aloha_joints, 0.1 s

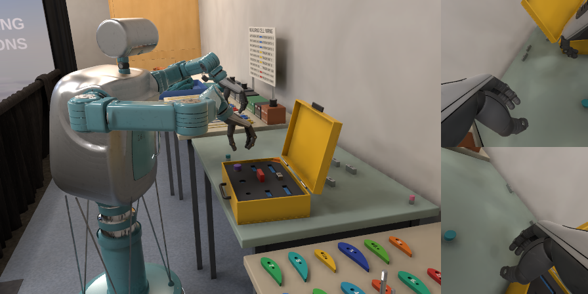R joints 100 3 -91 100 52 -77 69, 480 114 898, 3 -4 -100, 85 52 0, 35, tips 15 22 124, 21 72 126, 4 72 125. L joints 111 90 -82 139 75 -77 51, 424 334 982, 0 0 -100, -100 0 0, 30, tips 15 -24 124, 21 -69 125, 4 -69 125. Torso joints 213. Base. Camera 684 -1172 1347, -20 92 -33, 98 20 -5
[1.935, 1.565, -1.425, 2.428, 1.302, -1.347, 0.895, 0.31, 0.015, -0.024, 0.124, 0.021, -0.069, 0.125, 0.004, -0.069, 0.125, 1.750, 0.045, -1.591, 1.740, 0.908, -1.345, 1.207, 0.37, 0.015, 0.022, 0.124, 0.021, 0.072, 0.126, 0.004, 0.072, 0.125, 0.213, 0.000, 0.000, 0.000]

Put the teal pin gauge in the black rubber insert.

[1.937, 1.565, -1.422, 2.429, 1.305, -1.349, 0.894, 0.31, 0.015, -0.025, 0.124, 0.021, -0.069, 0.125, 0.004, -0.069, 0.125, 1.725, -0.059, -1.605, 1.702, 0.885, -1.313, 1.207, 0.37, 0.015, 0.022, 0.124, 0.021, 0.072, 0.126, 0.004, 0.073, 0.125, 0.212, 0.000, 0.000, 0.000]
